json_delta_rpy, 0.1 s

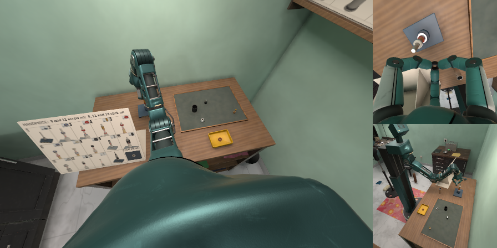R 622 2 996, 0 0 -100, -87 -50 0, 12, tips 0 -16 136, 14 8 136, -10 6 136. Base. Camera 98 -25 1494, 48 -19 -86, -36 -93 0

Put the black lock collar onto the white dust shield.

{"arm": {"position": {"x": 10.7, "y": 5.1, "z": 0.5}, "grip": 0.00, "index": {"index_x": -1.0, "index_y": -1.0, "index_z": -0.9}, "middle": {"middle_x": 1.0, "middle_y": 0.0, "middle_z": 0.0}}}
